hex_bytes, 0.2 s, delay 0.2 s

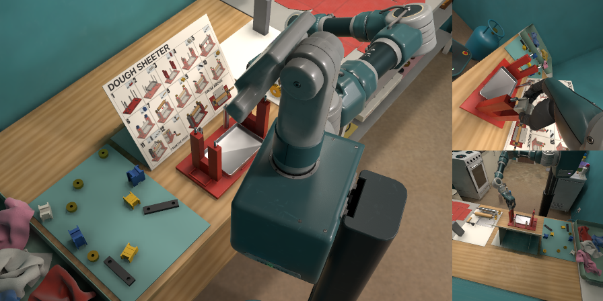R 92 1028 999, -27 95 16, -68 -7 -73, 22, tips 15 27 124, 24 64 125, 7 65 125, -10 43 56, -22 42 51. Base. Camera 1220, 0 80 60, 100 0 0

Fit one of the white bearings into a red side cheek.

7F87E280B77085E84AEBE800800800800800800800800800800800800800800800800800800
